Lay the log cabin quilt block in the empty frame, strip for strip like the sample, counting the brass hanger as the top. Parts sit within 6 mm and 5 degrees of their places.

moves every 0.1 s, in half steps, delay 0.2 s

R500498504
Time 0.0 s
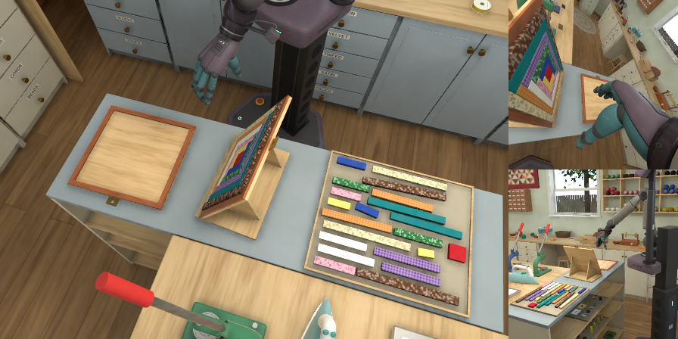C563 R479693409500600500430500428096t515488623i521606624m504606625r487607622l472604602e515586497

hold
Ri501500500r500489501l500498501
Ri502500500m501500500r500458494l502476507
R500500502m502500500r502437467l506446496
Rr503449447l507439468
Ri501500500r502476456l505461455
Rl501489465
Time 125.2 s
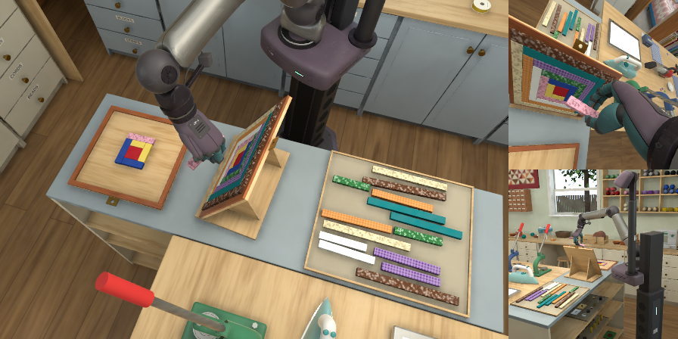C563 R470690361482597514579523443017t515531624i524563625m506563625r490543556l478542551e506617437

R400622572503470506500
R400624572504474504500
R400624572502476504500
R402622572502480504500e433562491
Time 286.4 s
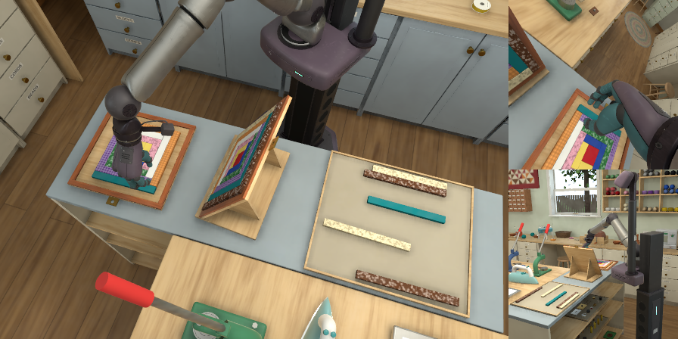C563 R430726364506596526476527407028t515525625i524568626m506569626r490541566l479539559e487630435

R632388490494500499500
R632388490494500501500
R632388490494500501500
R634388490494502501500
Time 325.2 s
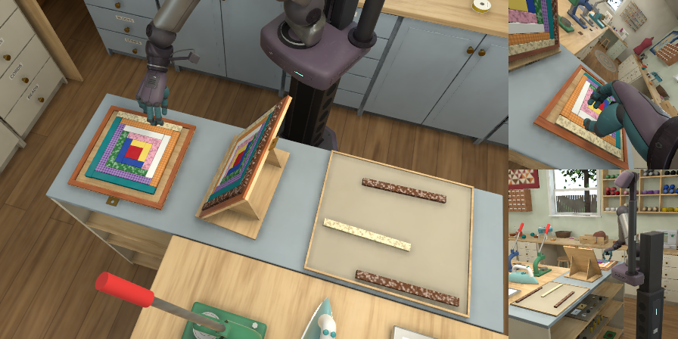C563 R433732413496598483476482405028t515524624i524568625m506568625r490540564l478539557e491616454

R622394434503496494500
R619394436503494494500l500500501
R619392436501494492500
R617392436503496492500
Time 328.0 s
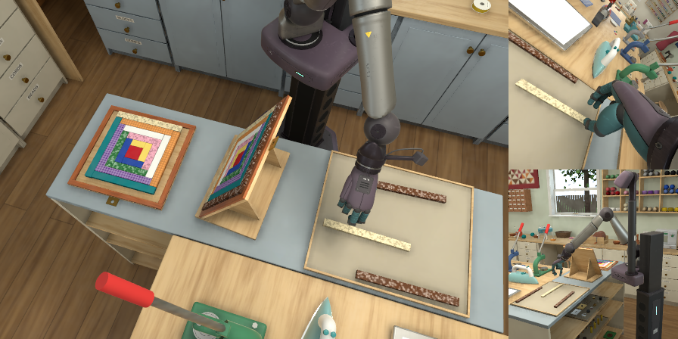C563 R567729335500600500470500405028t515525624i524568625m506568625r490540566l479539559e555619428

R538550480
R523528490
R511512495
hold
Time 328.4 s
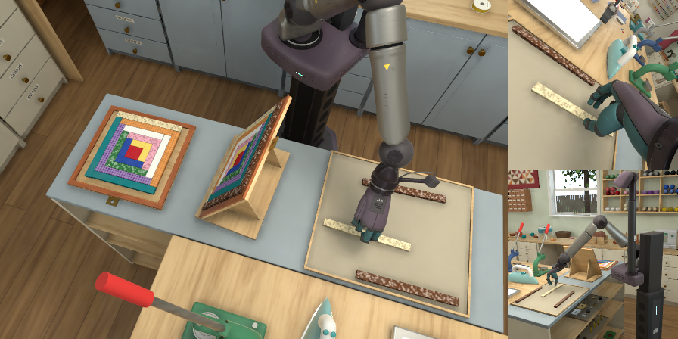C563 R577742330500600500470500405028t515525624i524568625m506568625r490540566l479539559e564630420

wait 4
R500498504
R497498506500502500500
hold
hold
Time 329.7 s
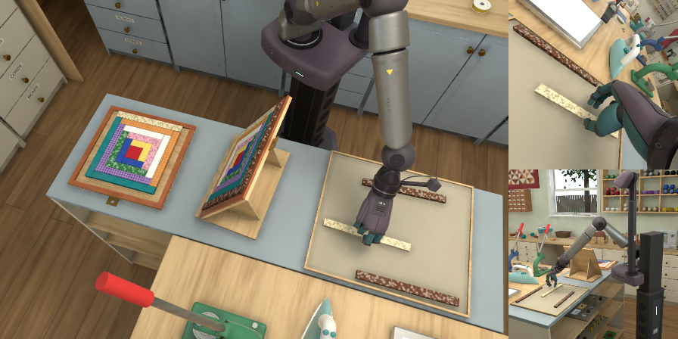C563 R578743329500600500469500405028t515525624i524568625m506568625r490540566l479539559e565631419

R500536502
R500532502
R500522504
R500514504
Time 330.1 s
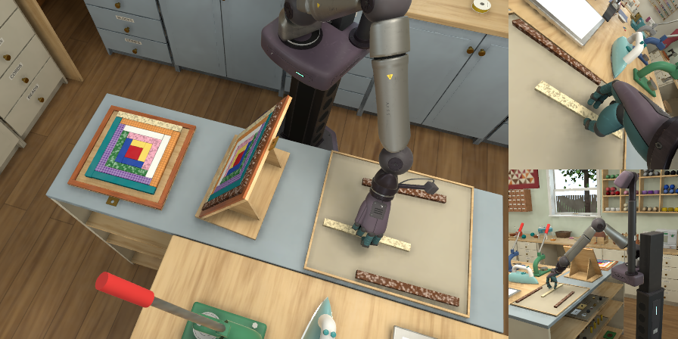C563 R578748329500600500469500405028t515525624i524568625m506568625r490540566l479539559e567633418

hold
hold
hold
Rt500504500i500496500m500495500
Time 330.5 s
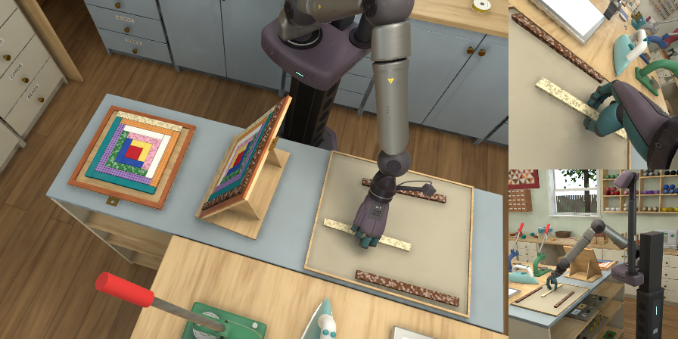C563 R578750329500600500469500405028t515525624i524568625m506568625r490540566l479539559e568635417

hold
Rt500504500i500496500
Rt500504500i500496500m500495500
Ri500496500m500495500
Rt499500500i499500500m500499500
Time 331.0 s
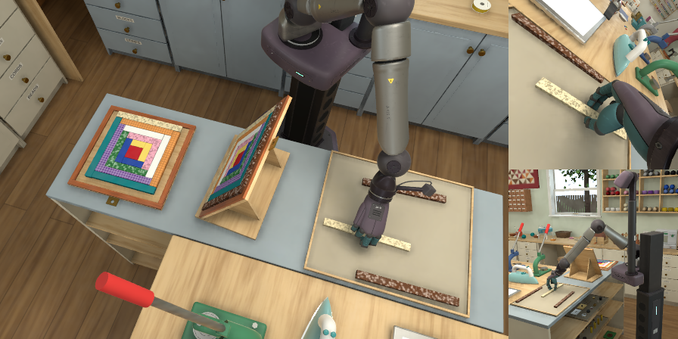C563 R578750329500600500469500405020t515529624i524564625m506564625r490540566l479539559e569635417

Rt500505498i499499499m500499498r500500499l500500499
Rt501510497i499497499m500497498r500500497l501500497
Rt501511497i500495499m500496498
Rr500500497l501501497
Ri499494498m499494498r500500497l501500497
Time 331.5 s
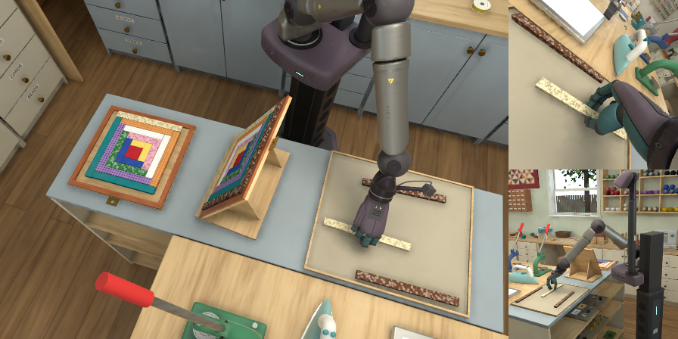C563 R578750329500600500469500405018t515530624i523563625m507563625r490540565l479539558e569635417

Rl500500498
Rt501510497r500500497l500500498
hold
Rr500501497l500501498
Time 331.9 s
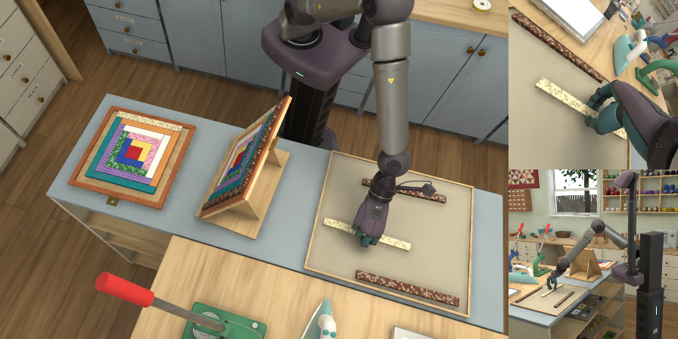C563 R578750329500600500469500405016t515531624i523562625m506562625r490540561l479539555e569635417

R500496502
R500488502
R498474502r500501498l500501499
R498454502t500506499i500497499m500498499
R500442502r500501500l500501500
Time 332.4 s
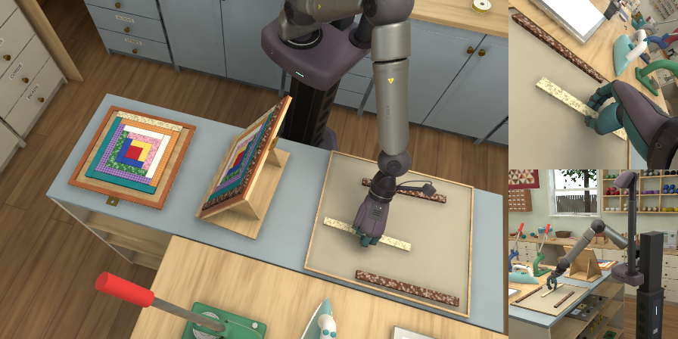C563 R578750329500600500469500405016t515531624i523562625m506562625r490541558l479540552e568635417

R500436502
R500446504i500498500r500500502l501500502
R500464502
hold
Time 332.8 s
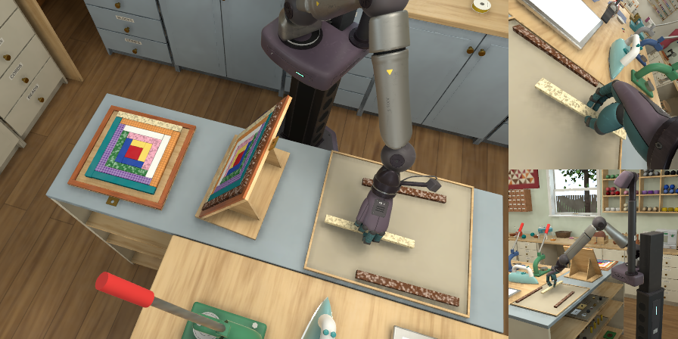C563 R578742329500600500469500405017t515530624i524562625m506562625r490542557l478541552e565631419

R500494502i499496499m500497499l500499501
Rr500500501
hold
R498494504
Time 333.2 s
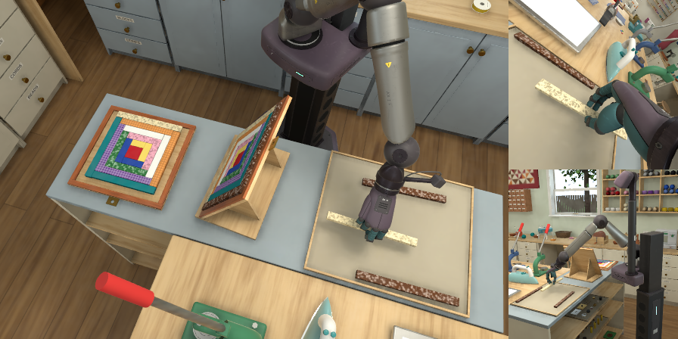C563 R578738329500600500469500405017t515530624i524562625m506562625r490541559l479541554e563628421

R491478507500498500500
R483454512500496500500
R468424519500492500500
R455396525502490500500
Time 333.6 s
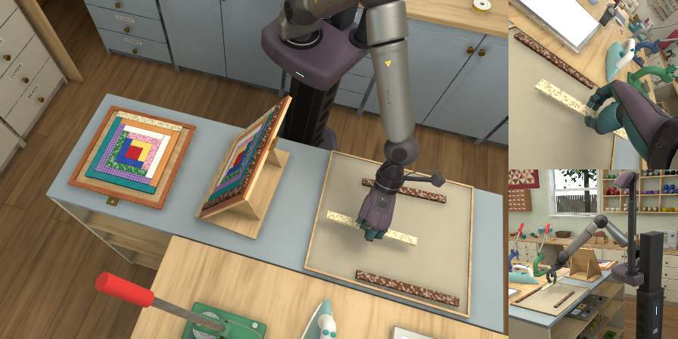C563 R577736329500600500470500405017t515530624i523562625m506562625r490541560l479540554e563628421

R442374530502486500500
R432360537504482500500
R423354540504478500500
R417352543504476502500
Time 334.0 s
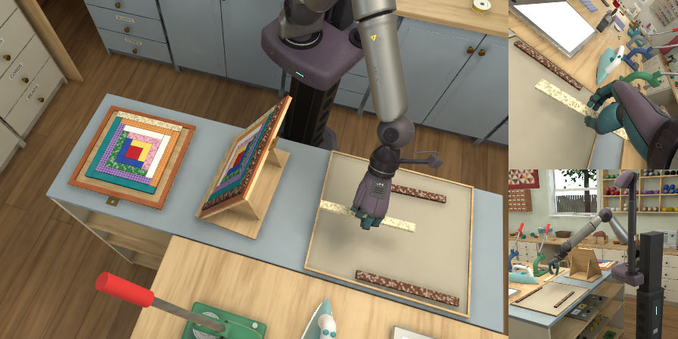C563 R570720333500600500475500403017t515530624i523562625m506562625r490541560l479540554e553618428

R413356547506472503500
R408360549506470503500
R400368552506468503500
R392374555506466505500
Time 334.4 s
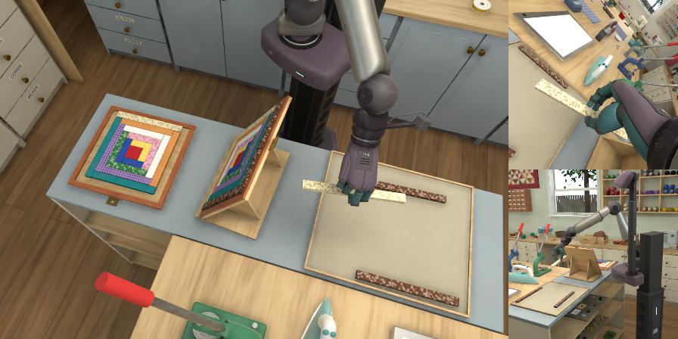C563 R556696340498600503489502401017t515530624i523562625m506562625r490541560l479540554e538608442

R383384558506464505500
R377396561504462502500
R366412564504460502500
R358430567504458500500
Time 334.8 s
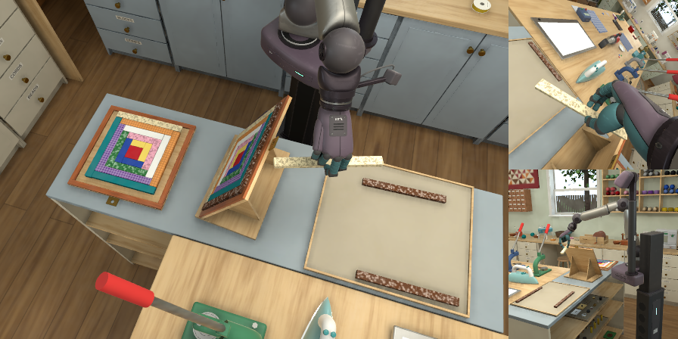C563 R538676348495600505508505400017t515530624i523562625m506562625r490541560l479540554e529603457

R352452569504456500500
R346474570502454500500
R344500570502454500500
R344524568502452498500
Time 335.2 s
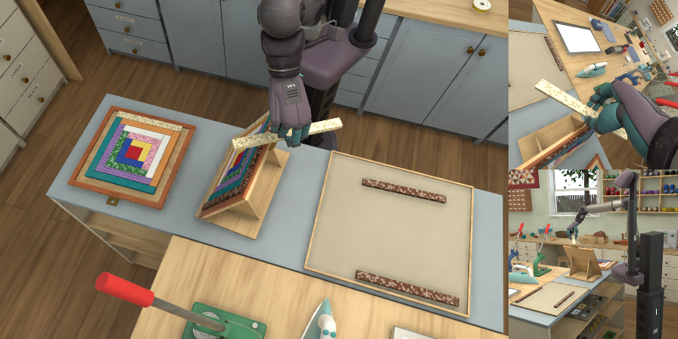C563 R515666359493600506531508405017t515530624i523562625m506562625r490541560l479540554e526601467

R350550567502452498500
R355570563500452498500
R365590558500452496500e396534475
R372602553502454496500e386546474
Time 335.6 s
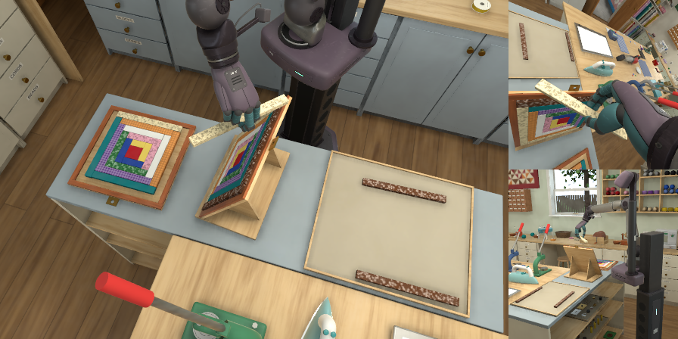C563 R490670369492600505555508417017t515530624i523562625m506562625r490541560l479540554e518603466

R382616550502454496500e383556469
R389624544502456496500
R399632540502456496500
R406640536502458496500
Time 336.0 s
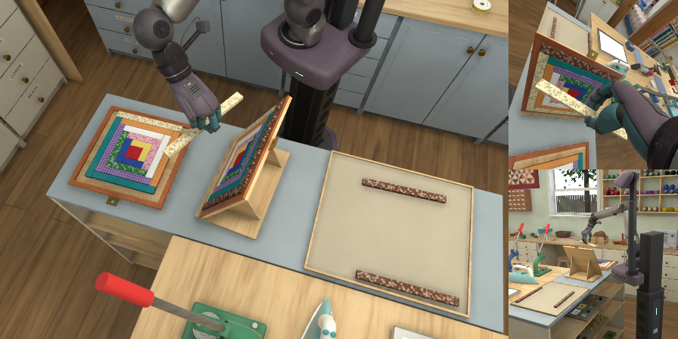C563 R469687378493600503575507434017t515530624i523562625m506562625r490541560l479540554e500609461

R414646533502460496500
R420648530502464498500
R429648525502468498500
R437644521502472498500
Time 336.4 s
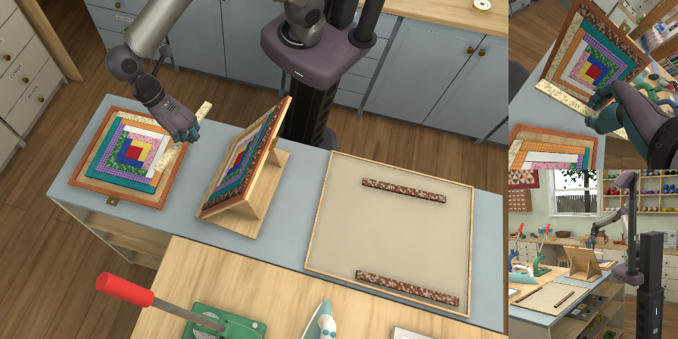C563 R453710383495600503589506454017t515530624i523562625m506562625r490541560l479540554e482622456

R448630517502476500500
R458612514502482500500
R471586509500488502500
R481562508500492502500
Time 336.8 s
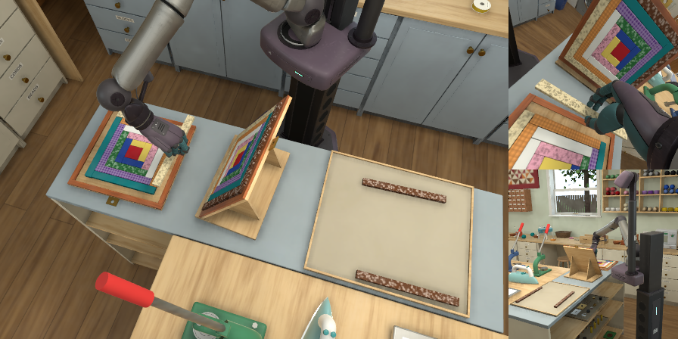C563 R443733386496600504595505469017t515530624i523562625m506562625r490541560l479540554e469639450

R489536505
hold
hold
hold
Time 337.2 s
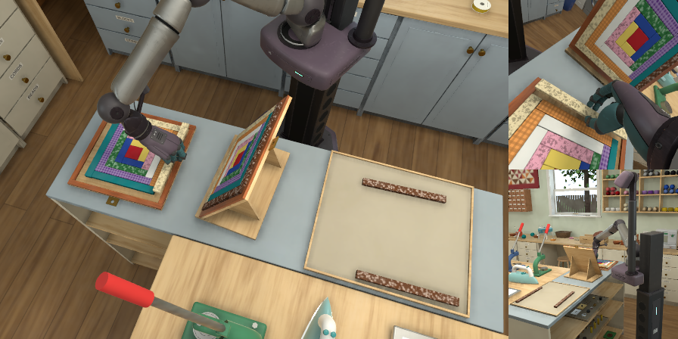C563 R439744387495600504596506473017t515530624i523562625m506562625r490541560l479540554e465648447

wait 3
R502500500t500507498i500497499m500498500
hold
hold
R504510502
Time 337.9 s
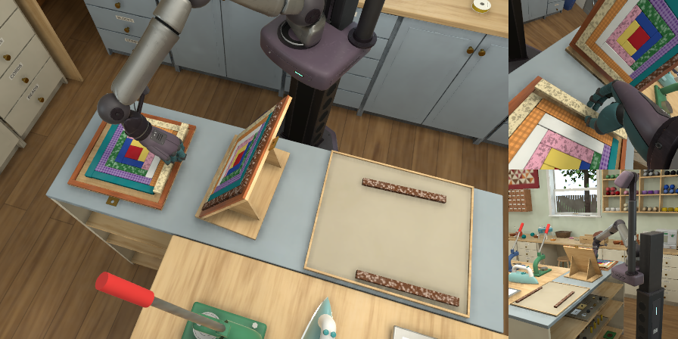C563 R439744387495600504596506473017t515530624i523562625m506563625r490541560l479540554e465648447

R504520502
R504524502
R502522502
R498512502
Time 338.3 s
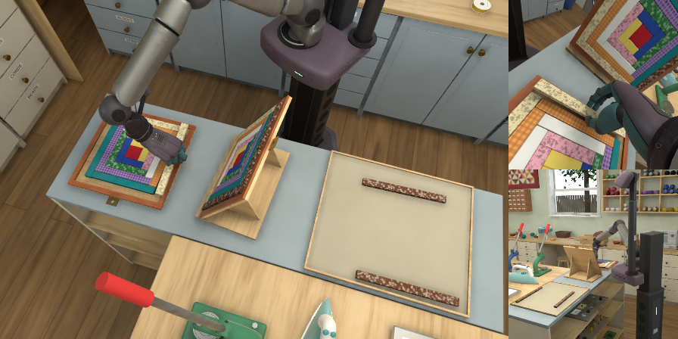C563 R439746387495600504596506473017t514531624i524562625m506563626r490541560l479540554e464649447

R496506504
R494500503
R493500505
R498502504501500506500
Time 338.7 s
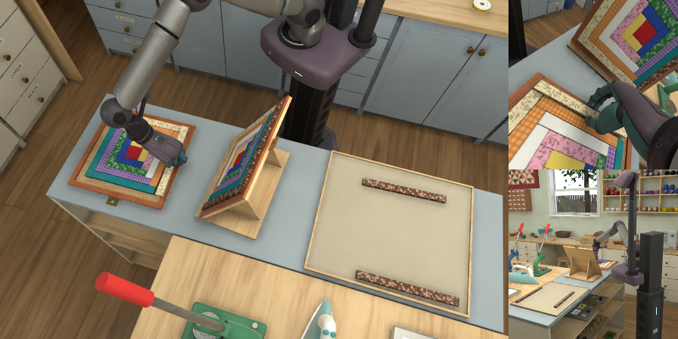C563 R439749387495600504596506473017t514531624i524562625m506563626r490541560l479540554e464651446

R502504502502500514500t502506499m500496499
R506502501
Rt501505499m500497499
Rt500502500i500499500m500499500
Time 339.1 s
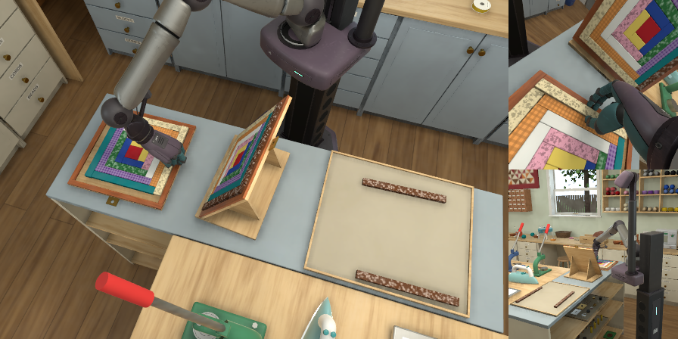C563 R438749387490599504596511473017t515531624i524562625m506563626r490541560l479540554e464650446

Rt499499500i500501500m500502500
Rt499497500i500504500m500504500
Ri500504500m500504500
hold
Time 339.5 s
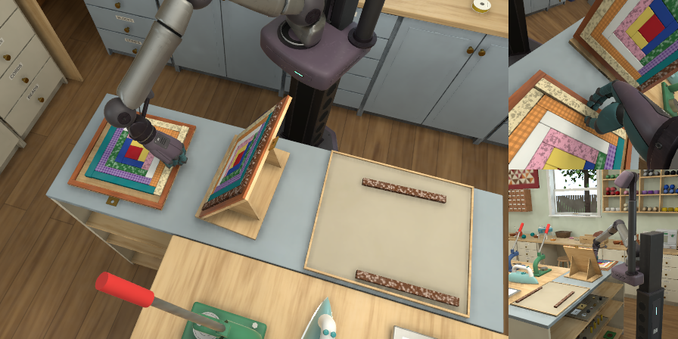C563 R439749387488599505595513473019t515530625i524563625m506563626r490541560l479540554e465648446

Rt500499500i500502500m500502500r500500502l500500502
Rr500500503l500500503
Rr499501503
Rr500500502
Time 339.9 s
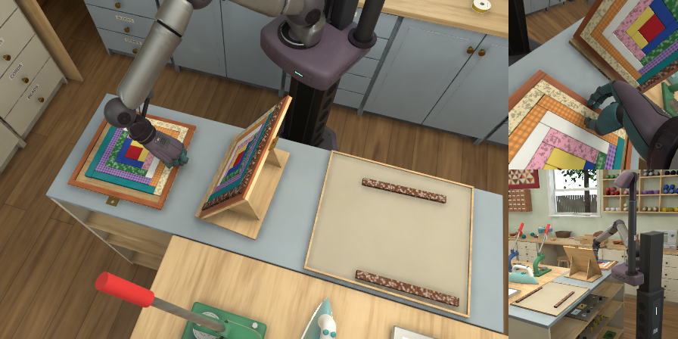C563 R438749387488599505595513473025t514527624i524567625m506567626r490541561l478540555e465648446

Rt501499500r500500502l500500502
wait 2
R502488502r500499501l501499501
R504474500t500499500i500501500m500501499
R516458500500504500500r500499501
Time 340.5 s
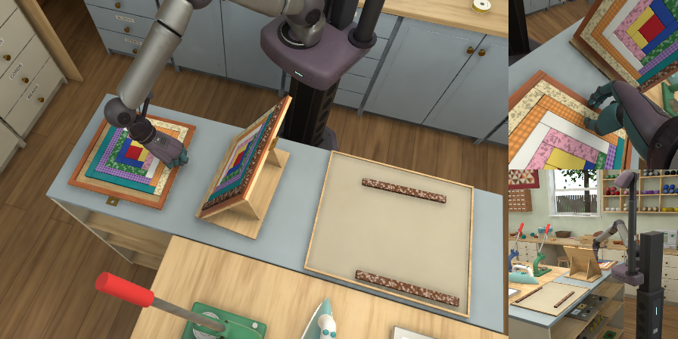C563 R438749387488599505596513473026t515526624i524567625m506568626r490542564l478540559e465648446

R532446497500508500500
R555426494500514502500
R573404492500522502500
R590382489500530502500
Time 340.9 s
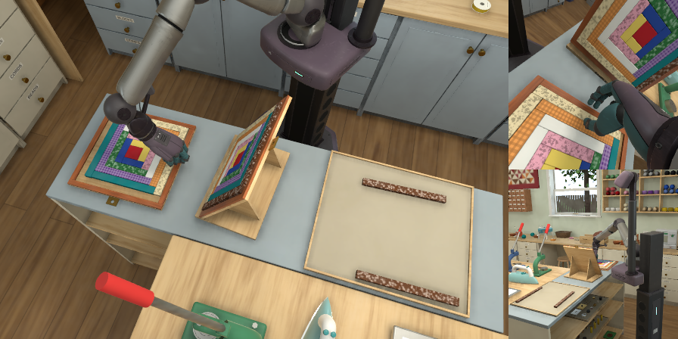C563 R440744387488599505595513472028t515526624i524568625m506568625r490540565l479539559e467644447

R600370487498536504500e595386534
R606362485497542506500
R610360484499548508500
R612360484499552508500
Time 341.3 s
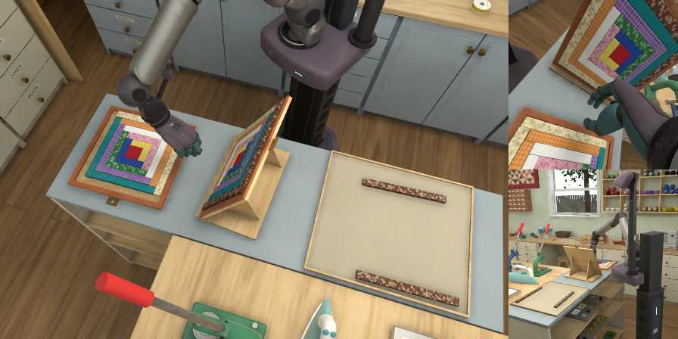C563 R453727385487599506589514458028t515525624i524568625m506569625r490540566l479539559e478628452

R613362482499554508500
R615364482501556508500
R617366480501558508500
R621370477501558508500
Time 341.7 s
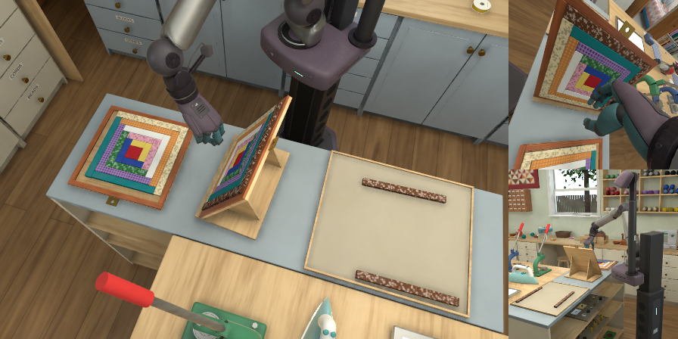C563 R471704382485598510573518434028t515525624i524568625m506569625r490540566l479539559e500610460

R625376475501558508500
R635390474501556506500
R644406471502554504500
R656438470500550502500
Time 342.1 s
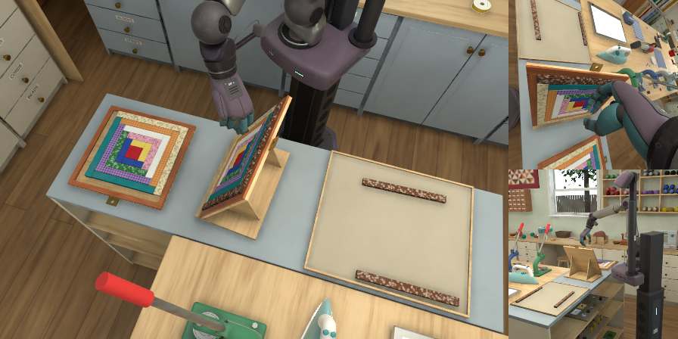C563 R491682378484597516547522415028t515525624i524568625m506569625r490540566l479539559e521602468

R662472471498548500500
R664512473496544500500
R662544475494542499500
R655572478492538497500
